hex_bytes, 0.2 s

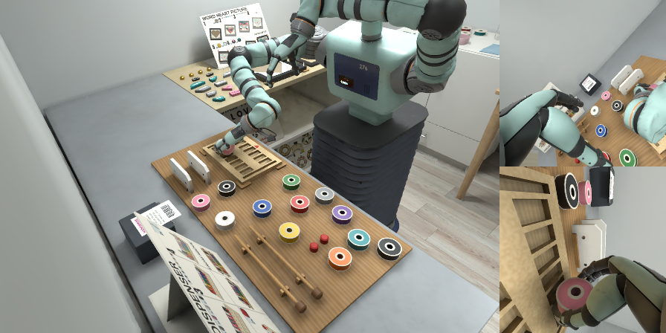R -116 635 924, -39 75 53, -80 0 -59, 50, tips 13 7 105, 20 70 105, 5 70 105. L 72 361 843, 0 100 0, 80 0 60, 81, tips 13 10 103, 20 -89 104, 5 -89 105. Base. Camera 704, -4 62 78, 100 6 0

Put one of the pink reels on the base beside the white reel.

82581C83F8017C68018E6800800800800800800800800800800800800800800800000800800800800800800800800800800800800
